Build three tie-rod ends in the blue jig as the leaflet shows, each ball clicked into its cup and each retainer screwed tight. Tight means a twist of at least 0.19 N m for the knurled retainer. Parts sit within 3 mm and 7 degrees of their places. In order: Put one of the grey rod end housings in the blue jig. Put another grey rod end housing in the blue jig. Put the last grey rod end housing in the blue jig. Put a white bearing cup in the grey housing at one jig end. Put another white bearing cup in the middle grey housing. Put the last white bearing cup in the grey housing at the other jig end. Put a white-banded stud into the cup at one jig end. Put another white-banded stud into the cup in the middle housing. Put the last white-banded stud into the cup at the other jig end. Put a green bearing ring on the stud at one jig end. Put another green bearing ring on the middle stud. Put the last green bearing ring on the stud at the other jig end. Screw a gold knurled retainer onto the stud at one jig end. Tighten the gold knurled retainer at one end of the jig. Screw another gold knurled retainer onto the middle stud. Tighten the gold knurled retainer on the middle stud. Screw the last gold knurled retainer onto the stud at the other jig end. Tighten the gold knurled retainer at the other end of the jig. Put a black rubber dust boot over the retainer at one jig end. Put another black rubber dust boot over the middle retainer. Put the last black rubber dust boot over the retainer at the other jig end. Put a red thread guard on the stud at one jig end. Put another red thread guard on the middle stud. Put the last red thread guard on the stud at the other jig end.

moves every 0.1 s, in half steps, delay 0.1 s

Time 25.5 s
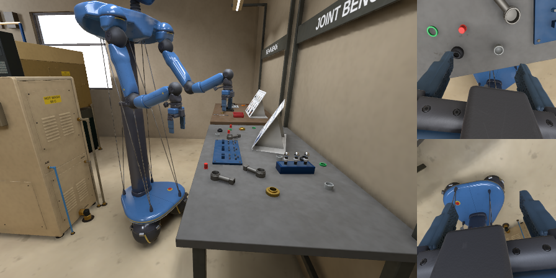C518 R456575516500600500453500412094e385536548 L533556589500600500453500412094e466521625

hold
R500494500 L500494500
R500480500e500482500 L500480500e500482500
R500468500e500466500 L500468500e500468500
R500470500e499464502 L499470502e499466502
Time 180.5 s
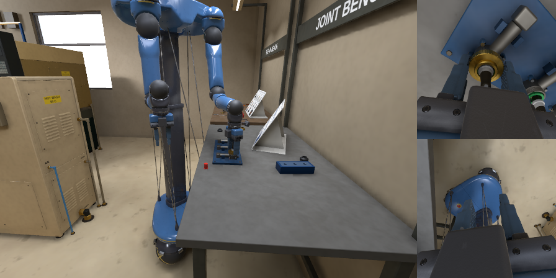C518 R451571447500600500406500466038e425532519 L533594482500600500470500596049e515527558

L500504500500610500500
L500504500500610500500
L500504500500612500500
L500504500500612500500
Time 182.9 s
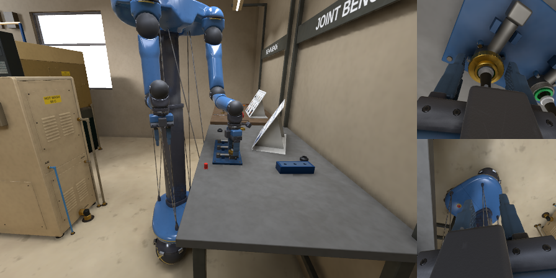C518 R452571447500600500406500466038e425532519 L533595481500600500464500593061e515527558

L500500500500392500500
L500500500500390500500
L499500502500390500500
L499500502500390500500
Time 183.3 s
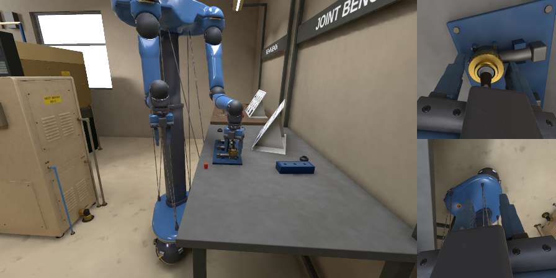C518 R452571447500600500406500466038e425532519 L533595481500600500406500535061e515527559

L500498500500390500500
L500498500500390500500
L500500500500390500500
L500500500500390500500
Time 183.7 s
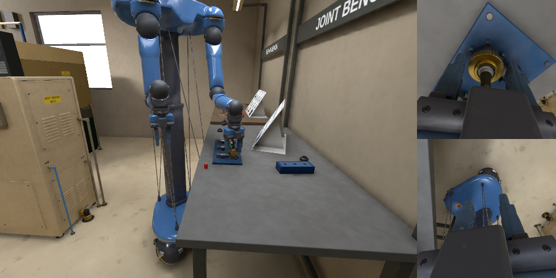C518 R452571447500600500406500466038e425532519 L533595482500600500411500453061e514527559

L500498500500390500500
L500498500500390500500
L500500500500392500500
L500500500500392500500
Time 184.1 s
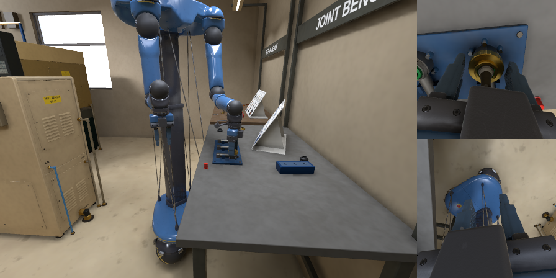C518 R452571447500600500406500466038e425532519 L533595482500600500476500403061e514527559

L500500500500390500500
L500500500500390500500
L500500500500390500500
L500498500500390500500
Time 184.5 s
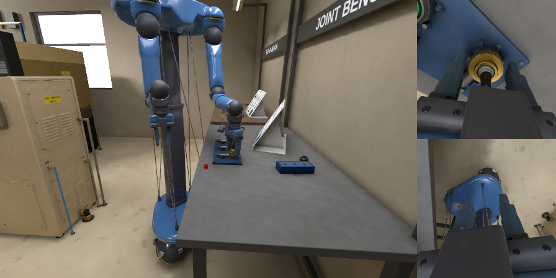C518 R452571447500600500406500466038e425532519 L533595481500600500556500417061e515527558

L500498500500390500500
L500498500498390499500
L499498502498398499460
L499500502500438500460
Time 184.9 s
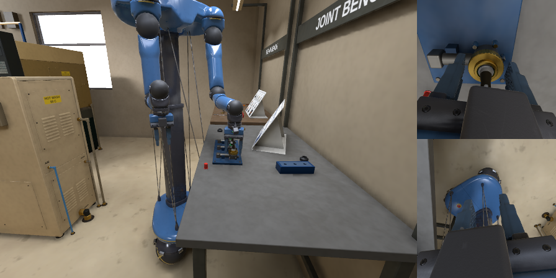C518 R452571447500600500406500466038e425532519 L533595481500600500599500486061e515527559

L500500500500478500460
hold
L500500500500500500460
L500500500500502500490
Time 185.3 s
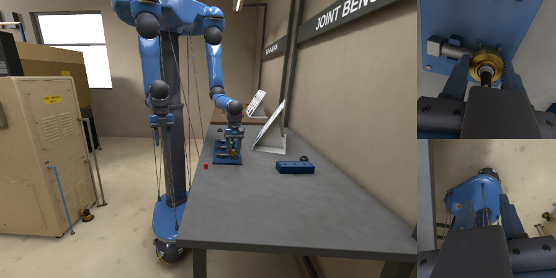C518 R452571447500600500406500466038e425532519 L533595481500600500600500505048e514527559

L500500500500502500490
L500500500500500500490
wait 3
L500500500500546500500
L500500500500594500500
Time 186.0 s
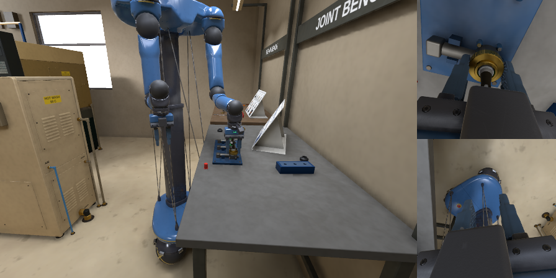C518 R452571447500600500406500466038e425532519 L533595481500600500600500505048e514527559

L500500500500610500500
L500500500500610500500
L500500500500610500500
L500500500500610500500
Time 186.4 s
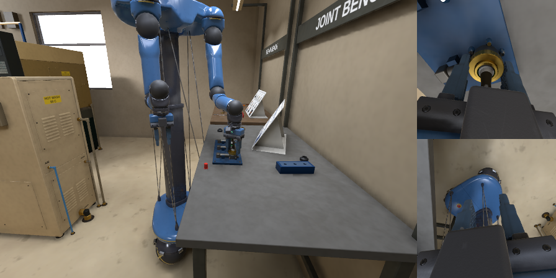C518 R452571447500600500406500466038e425532519 L533595481500600500575500433048e514527559

L500500500500610500500
L500500500500610500500
L500500500500608500500
L500500500500610500500
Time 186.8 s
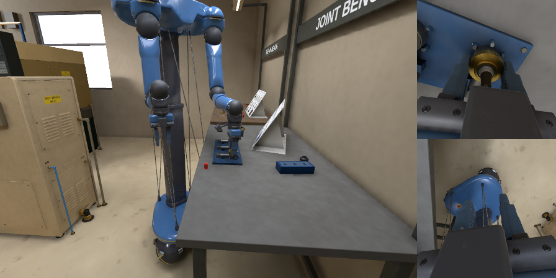C518 R452571447500600500406500466038e425532519 L533595481500600500500500400048e515527559

L500500500500610500500
L500500500500610500500
L500500500500610500500
L500500500500610500500
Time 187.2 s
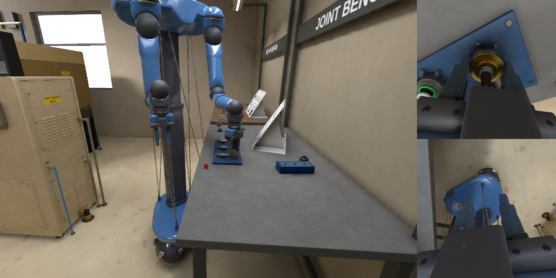C518 R452571447500600500406500466038e425532519 L533595482500600500426500433048e515527559

L500500500500610500500
L500500500500610500500
L500500500500610500500
L500500500500610500500
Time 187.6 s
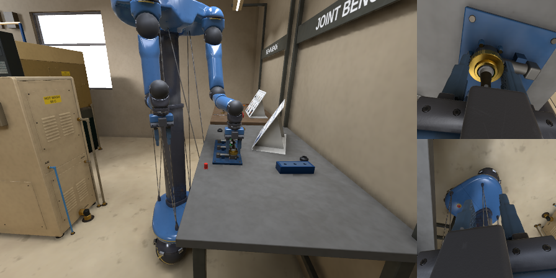C518 R452571447500600500406500466038e425532519 L533595482500600500401500511048e515527559

L500500500500610500500
L500500500500610500500
L500500500500610500500
L500500500500610500500
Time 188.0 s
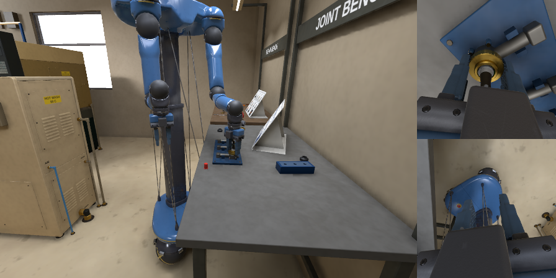C518 R452571447500600500406500466038e425532519 L533595481500600500442500582048e515527558

L500500500500610500500
L500500500500610500500
L500500500500610500500
L500500500500610500500
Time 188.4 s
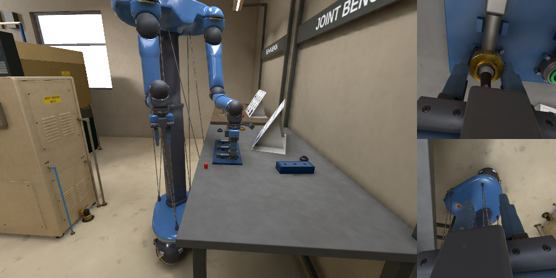C518 R452571447500600500406500466038e425532519 L533595481500600500522500597048e515527558

L500500500500610500500
L500500500500604500500
L500500500500564500500
hold
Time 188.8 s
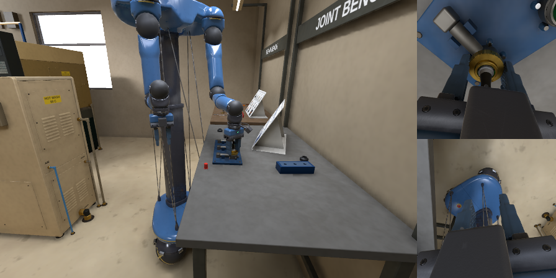C518 R452571447500600500406500466038e425532519 L533595481500600500587500550048e515527559

hold
L500500500500500500500
L500500500500500500514
L500500500500500500513
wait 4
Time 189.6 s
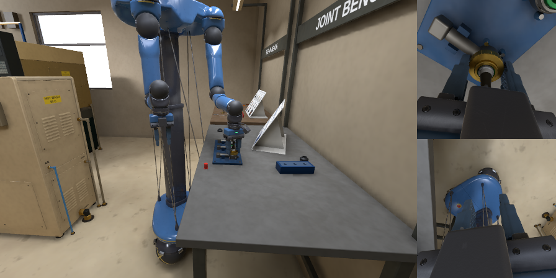C518 R452571447500600500406500466038e425532519 L533595481500600500591500542048e515527559

hold
hold
L499500502500492500500
L499500502500454500500
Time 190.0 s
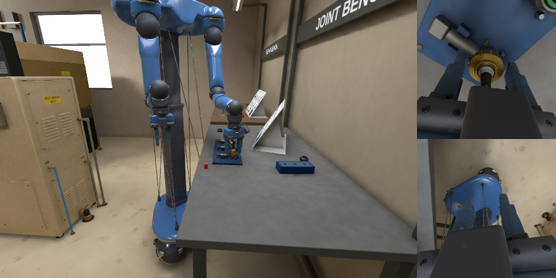C518 R452571447500600500406500466038e425532519 L533595481500600500591500542061e515527559

L500500500500412500500
L500498500500394500500
L500498500500390500500
L500500500500390500500
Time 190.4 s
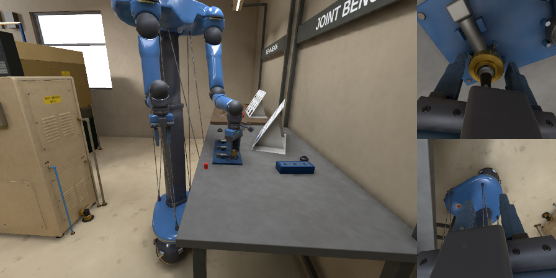C518 R452571447500600500406500466038e425532519 L533595481500600500555500584061e515527559

L500500500500390500500
L500500500500390500500
L500500500500390500500
L500500500500390500500
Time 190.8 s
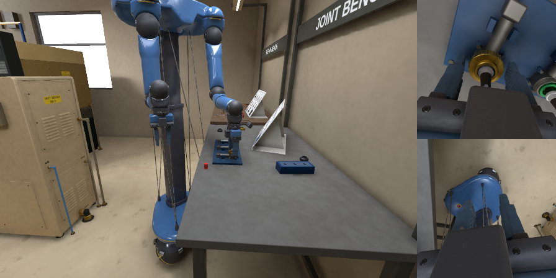C518 R452571447500600500406500466038e425532519 L533595481500600500474500597061e515527559

L499498502500390500500
L499498502500392500500
L500500500500392500500
L500500500500390500500
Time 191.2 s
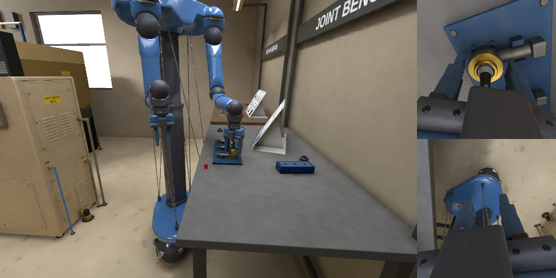C518 R452571447500600500406500466038e425532519 L533595482500600500411500545061e514527559

L500500500500390500500
L500500500500390500500
L500500500500390500500
L500500500500390500500
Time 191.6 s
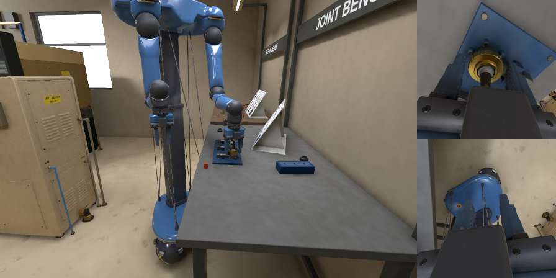C518 R452571447500600500406500466038e425532519 L533595481500600500407500463061e514527559

L500500500500390500500
L500498500499390502500
L500498500499390502500
L500500503500390500500
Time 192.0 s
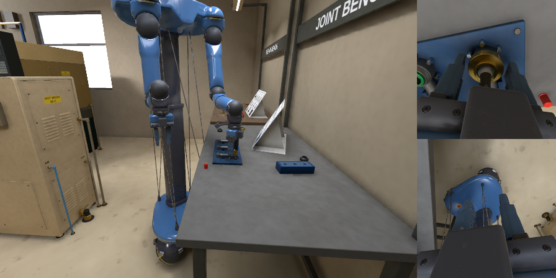C518 R452571447500600500406500466038e425532519 L533595481500600500466500406061e515527559

L499500502500392500500
L500500500500392500500
L500500500500390500500
L500500500500390500500
